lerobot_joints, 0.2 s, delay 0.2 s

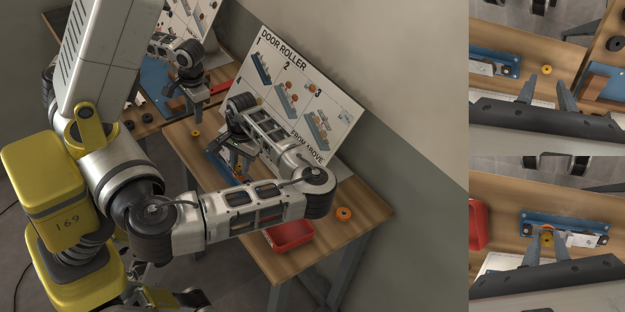R joints 87 19 -94 105 -93 86 -114, 376 -16 64, -1 0 -100, -34 94 0, 24. L joints 75 55 -76 123 84 -96 64, 366 202 87, 0 0 -100, 3 100 0, 38. Torso joints 336. Base. Camera -83 -646 970, 38 55 -74, 83 -56 1
{"right_j1.pos": 87.3, "right_j2.pos": 19.2, "right_j3.pos": -93.9, "right_j4.pos": 105.1, "right_j5.pos": -93.4, "right_j6.pos": 85.9, "right_j7.pos": -113.8, "right_grip.pos": 22, "left_j1.pos": 75.2, "left_j2.pos": 55.2, "left_j3.pos": -75.8, "left_j4.pos": 122.6, "left_j5.pos": 84.0, "left_j6.pos": -96.0, "left_j7.pos": 64.4, "left_grip.pos": 35, "t1.pos": 335.7, "forward.pos": 0.0, "left.pos": 0.0, "turn_left.pos": 0.0}

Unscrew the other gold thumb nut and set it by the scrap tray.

{"right_j1.pos": 87.6, "right_j2.pos": 19.3, "right_j3.pos": -94.1, "right_j4.pos": 105.2, "right_j5.pos": -93.2, "right_j6.pos": 85.7, "right_j7.pos": -136.7, "right_grip.pos": 18, "left_j1.pos": 75.2, "left_j2.pos": 55.2, "left_j3.pos": -75.7, "left_j4.pos": 122.6, "left_j5.pos": 84.0, "left_j6.pos": -96.0, "left_j7.pos": 64.5, "left_grip.pos": 35, "t1.pos": 335.8, "forward.pos": 0.0, "left.pos": 0.0, "turn_left.pos": 0.0}
